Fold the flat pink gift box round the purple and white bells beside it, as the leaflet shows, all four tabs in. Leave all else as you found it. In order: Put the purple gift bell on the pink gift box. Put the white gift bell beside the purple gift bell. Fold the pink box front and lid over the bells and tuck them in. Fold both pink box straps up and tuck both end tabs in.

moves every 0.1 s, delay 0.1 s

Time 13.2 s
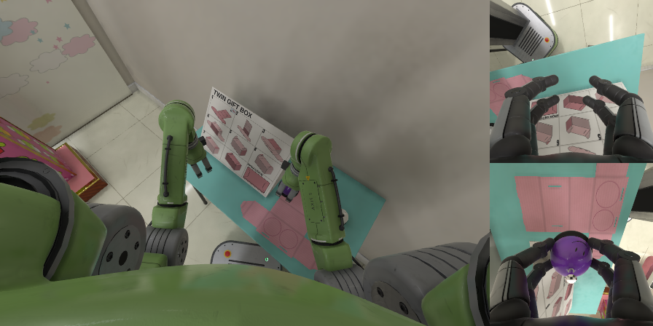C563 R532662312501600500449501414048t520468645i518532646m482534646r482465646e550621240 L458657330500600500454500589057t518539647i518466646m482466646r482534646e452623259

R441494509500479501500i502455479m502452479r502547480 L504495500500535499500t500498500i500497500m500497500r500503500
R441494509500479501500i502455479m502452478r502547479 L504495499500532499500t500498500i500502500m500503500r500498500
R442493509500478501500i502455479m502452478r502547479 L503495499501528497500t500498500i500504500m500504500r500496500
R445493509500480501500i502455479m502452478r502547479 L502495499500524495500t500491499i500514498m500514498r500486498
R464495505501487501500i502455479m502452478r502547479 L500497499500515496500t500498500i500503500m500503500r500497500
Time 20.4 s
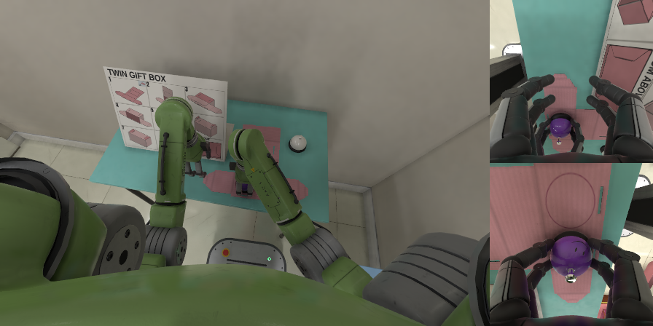C563 R500669318500600500489500401048t519468646i518532646m482535646r482465646e540624255 L460656330505600499512500599052t518534646i518466647m482466646r482534647e452621259

R500500499i500501500m500501500r500499500
Rt500499500i500501500m500501500r500499500
Rt500499500i500501500m500501500r500499500
Rt500497500i500502500m500502500r500498500
Ri500503500m500503500r500498500
Rt499497500
Ri500503500m500500499
Ri500502500m500499500r500501500
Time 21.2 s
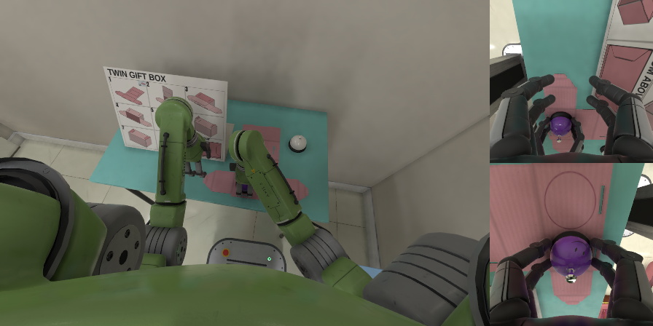C563 R500669318500600500488500401059t519462646i518537646m482540647r482461646e540624255 L460656330506600499512500599052t518534646i518466647m482466646r482534647e452621259

R500499499t500494500i500507500m500505500r500495500
R500497500t500488500i500512500m500511500r500489500
Rt500489501
R501498499
Rm500503500
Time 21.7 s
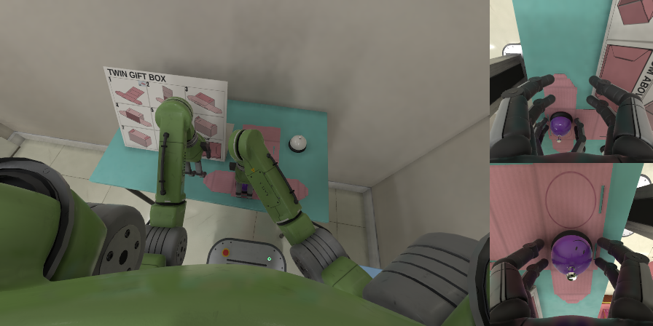C563 R500669318500600500489500401083t519450647i518549647m482549646r482451647e540624255 L460656330506600499512500599052t518534646i518466647m482466646r482534647e452621259

hold
Rt500501500m500500501r500501500
R500489500t500499500i500502500m500502500r500498500
R500473500t500501500i500501500m500499500r500500501
R501461500t500497500i500504500m500503500r500496500 L500499499
R502459500t500499500i500501500m500501500r500499500
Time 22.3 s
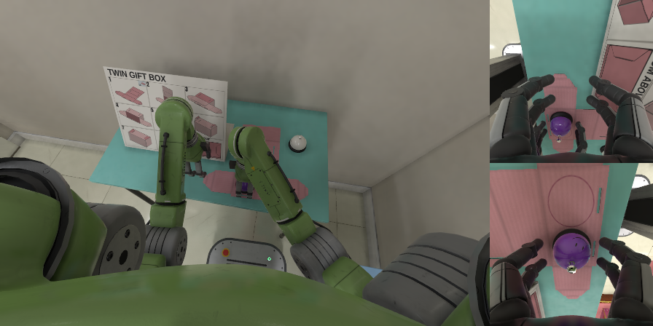C563 R500664318500600500488500401085t519449647i518551646m482551647r482449647e540622256 L460656330505600499512500599052t518534646i518466647m482466646r482534647e452621259

R508465504t500496500i500503500m500504500r500497500
R516475511t500499500i500499500m500501500r500500499
R525486520t500497500i500503500m500503500r500497500
R533496526t500501500i500501500m500499500r500500499
R539501530t500498500i500503500m500502500r500497500
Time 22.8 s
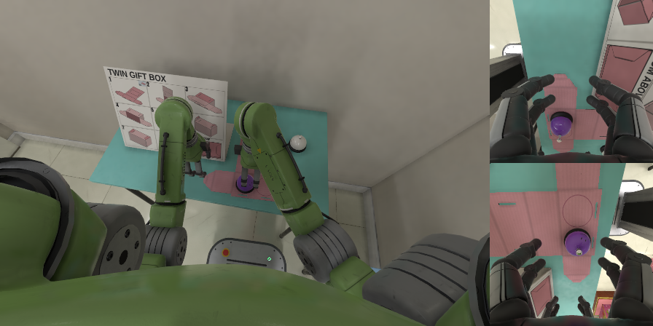C563 R507648325500600500488500401092t519446647i518554647m482554647r482446647e541611260 L460655330506600499512500599052t518534646i518466647m482466646r482534647e452621259

R541502531t500500499i500501500m500501500r500500501
R540501531t500498500i500502500m500502500r500498501
R539501531t499500500i500499500m500501500r500501500
R540501532t500498500i500502500m500502500r500498500
R540501531t500499500i500501500m500501500r500499500
